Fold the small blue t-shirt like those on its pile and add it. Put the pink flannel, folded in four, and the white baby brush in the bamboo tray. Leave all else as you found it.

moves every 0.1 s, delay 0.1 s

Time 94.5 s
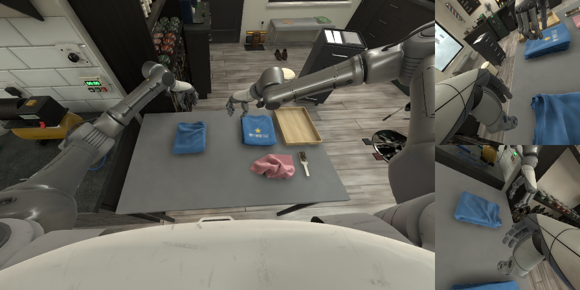C558 R527634380499600500411500546038t514524634i525578635m507578635r489578631e612537325 L466637401500600499416499446038t514476634i525423636m506422635r489422631e402597311

hold
hold
hold
hold
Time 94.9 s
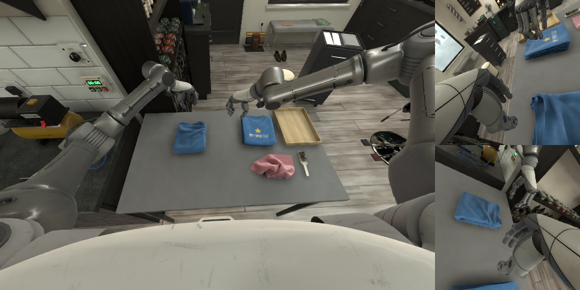C558 R528633380500600500411500546038t514524634i525578635m507578635r489578631e614537327 L467637402500600500416500446038t514476634i525423636m506422635r489422631e405597313

hold
hold
hold
hold
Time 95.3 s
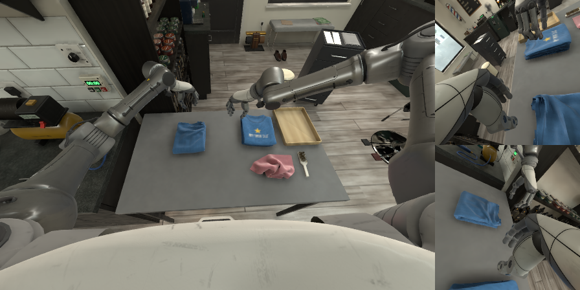C558 R528634380500600500411500546038t514524634i525578635m507578635r489578631e613537327 L467637402500600500416500446038t514476634i525423636m506422635r489422631e404597313

R492500495500499500500t500499500i500501500m499501500r500501500 L497499497500501500500t500501500i500498500m501499500r500498500
R484500492500497500500t499495500i500505500m499504500r500505500 L495499495500503499500t499505500i500495500m501495500r500495500
R474499487500496499500t499492500i500508500m500508500r500508500 L491500493501504499500t499508500i500492500m500492500r500492500
R467499484500495498500t499492500i500507500m500507500r500507500 L487500492501505499500t499507500i500493500m500493500r500493500
